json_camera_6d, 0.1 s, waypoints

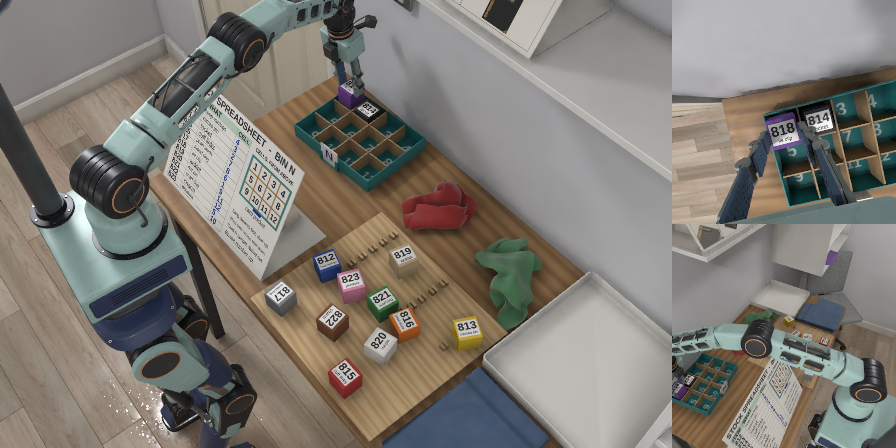R 35 -363 1954, 13 53 84, 68 57 -46, 48. Base. Camera 2251, -4 -60 -80
{"arm": {"position": [0.035, -0.363, 1.954], "rotation": [0.721, -0.632, 0.284, 0.681, 0.570, -0.461], "gripper": 0.048}, "base": [0.000, 0.000, 0.000]}

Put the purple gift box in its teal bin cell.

{"arm": {"position": [0.036, -0.359, 1.957], "rotation": [0.720, -0.632, 0.288, 0.682, 0.566, -0.464], "gripper": 0.044}, "base": [0.000, -0.001, 0.000]}
